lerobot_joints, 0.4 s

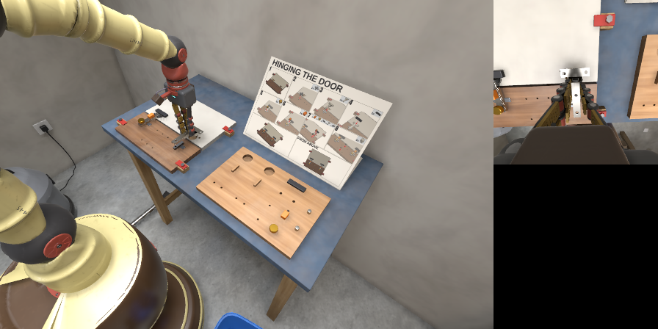R joints -10 -1 28 98 -1 55 10, 521 87 58, 0 -1 -100, 0 -100 1, 17. Torso joints 58. Base. Camera 127 -486 642, 52 40 -76, 63 -78 2
{"j1.pos": -10.2, "j2.pos": -1.2, "j3.pos": 27.6, "j4.pos": 98.3, "j5.pos": -0.5, "j6.pos": 55.3, "j7.pos": 10.3, "grip.pos": 13, "t1.pos": 58.3, "forward.pos": 0.0, "left.pos": 0.0, "turn_left.pos": 0.0}

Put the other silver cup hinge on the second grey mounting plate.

{"j1.pos": -11.3, "j2.pos": -0.5, "j3.pos": 28.6, "j4.pos": 98.7, "j5.pos": 0.1, "j6.pos": 53.2, "j7.pos": 11.1, "grip.pos": 0, "t1.pos": 58.3, "forward.pos": 0.0, "left.pos": 0.0, "turn_left.pos": 0.0}
